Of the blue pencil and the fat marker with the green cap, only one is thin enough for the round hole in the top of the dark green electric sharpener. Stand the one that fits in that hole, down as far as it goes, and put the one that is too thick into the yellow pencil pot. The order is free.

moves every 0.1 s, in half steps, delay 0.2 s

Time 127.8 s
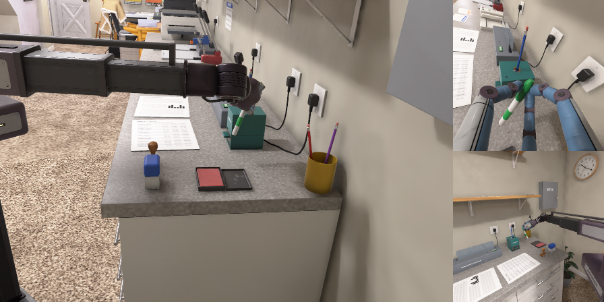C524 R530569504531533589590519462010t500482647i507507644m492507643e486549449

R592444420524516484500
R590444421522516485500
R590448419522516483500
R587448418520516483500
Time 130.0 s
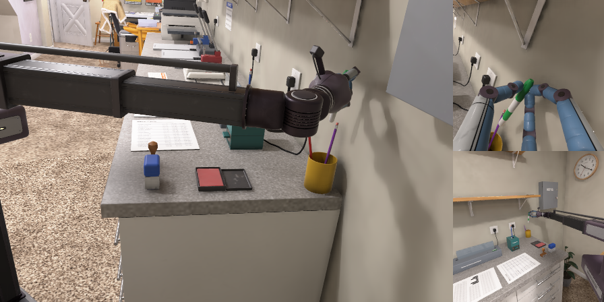C524 R573548464556491582583512445010t500482647i507507644m492507643e514554417

R500566500e500554500
R500564500e500554500
R500560500e500554500
R500562500e500554500
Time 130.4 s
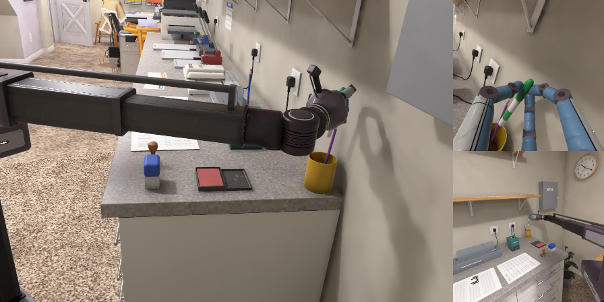C524 R573560464556493582582512445010t500482647i507507644m492507643e514564417

R500560500e500554500
R500560500e500554500
R500560500e500554500
R500560500e500554500
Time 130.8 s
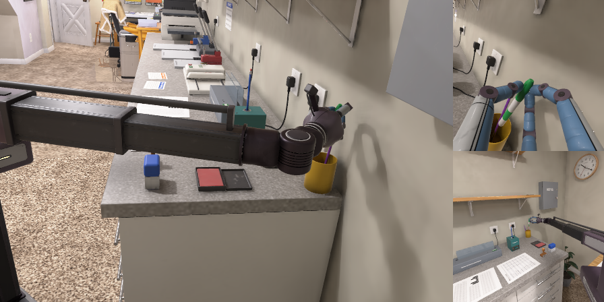C524 R573569464556493582582512445010t500482647i507507644m492507643e514574417

R500560500e500554500
R500562500e500554500
R500560500e500554500
R500560500e500554500
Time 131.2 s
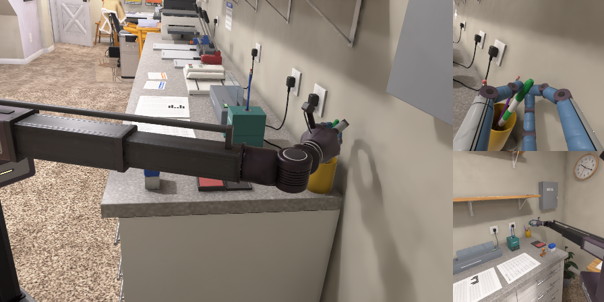C524 R573579464556493582582512445010t500482647i507507644m492507643e514584417

R500558500503500497500e500554500
R500552500e500554500
R499540498e500548500
R499526498
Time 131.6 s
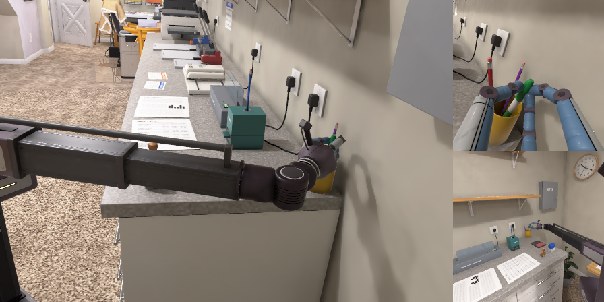C524 R574589464556493582583512445010t500482647i507507644m492507643e514594417

hold
hold
hold
hold
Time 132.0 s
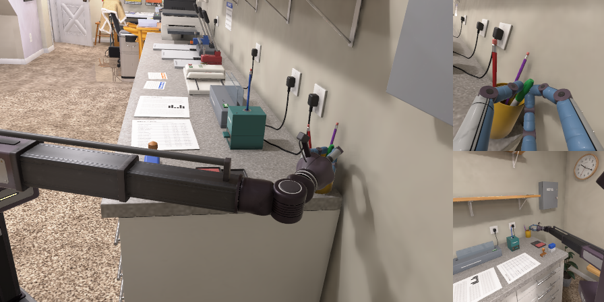C524 R573593464556491582583512445010t500482647i507507644m492507643e514598417

R497500503
R495500504t500506497i499496498m501497499
R495498504t500499499i507501501m493501502
R498496501502500499500t500494500i514505502m487505503
R500492500503500497500t500493500i515505502m485506503
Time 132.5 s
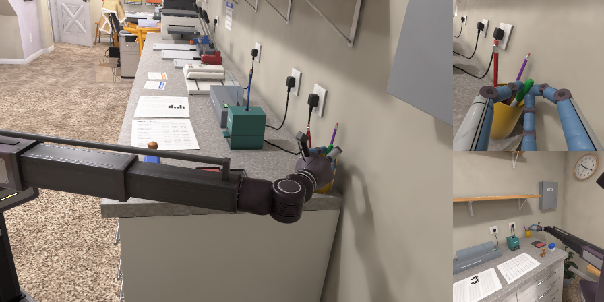C524 R573593464556491582583512445014t500480646i509508645m490508644e514598417

R500490500503500497500t500494500i512505502
R496486495505500496500t500497500i505502501m495503501
R492482488507500496500m499501500
R484474476510500493500
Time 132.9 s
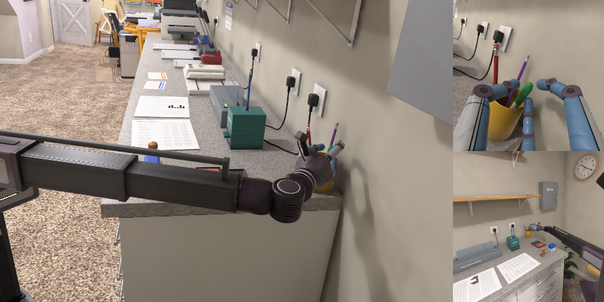C524 R573591464556489582583512445036t500474646i522513647m478513647e514598418

R473470462512500492500
R462462445515500489500
R454460433517500488500
R453462431515500489500
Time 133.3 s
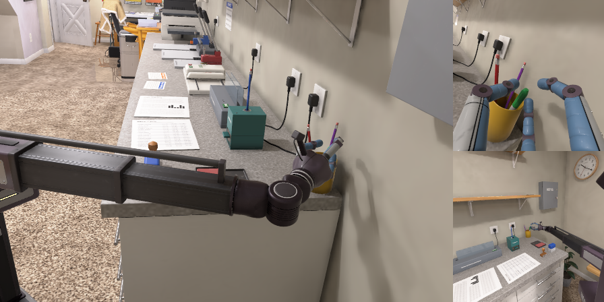C524 R569586458555480581583512446036t500474647i523513647m478513647e510598413

R457468436514500491500
R466476452510500493500
R476484465507500496500
R488490481
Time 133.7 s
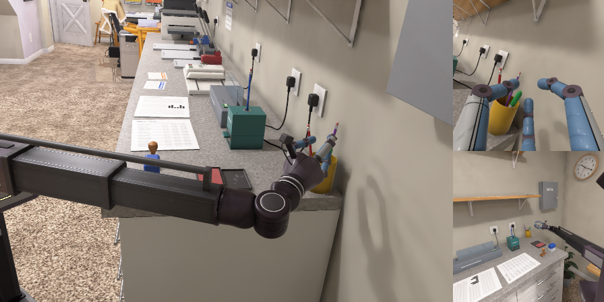C524 R561580447554471579584511447036t500474647i523513647m478513647e503598404

hold
hold
hold
hold
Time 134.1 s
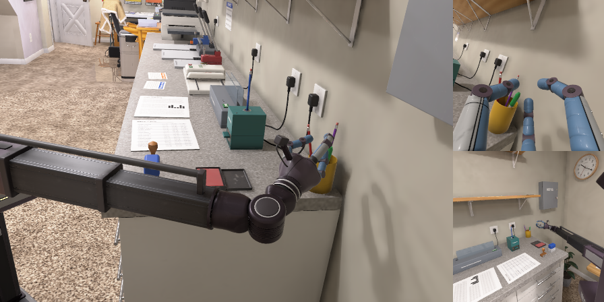C524 R559579444554469578584511447036t500474647i523513647m478513647e502598402

hold
hold
hold
hold
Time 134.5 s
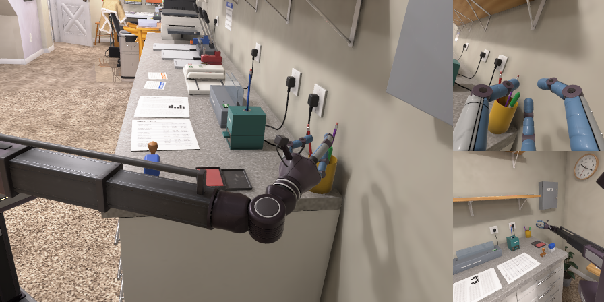C524 R559579444554469578584511447036t500474647i523513647m478513647e502598402

hold
hold
hold
hold
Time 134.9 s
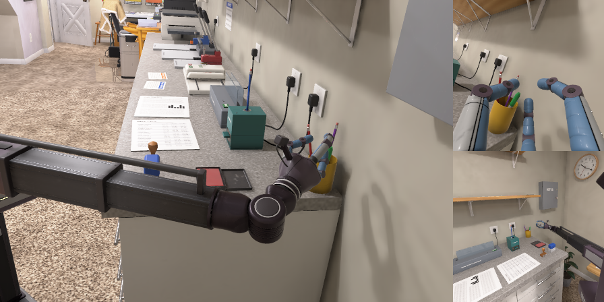C524 R559579444554469578584511447036t500474647i523513647m478513647e502598402

done
